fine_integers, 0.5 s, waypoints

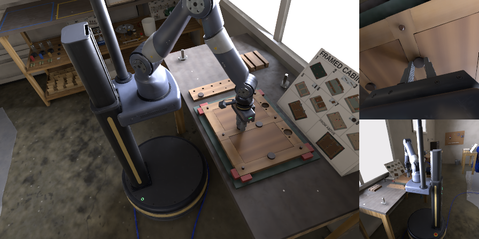R 362 -292 46, 0 0 -100, 1 100 0, 28. Base. Camera -22 -867 846, 14 66 -74, 94 -31 -10
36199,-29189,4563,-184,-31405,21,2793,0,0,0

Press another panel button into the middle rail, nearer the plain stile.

36185,-29165,4571,-192,-31406,-11,4407,1,-1,0
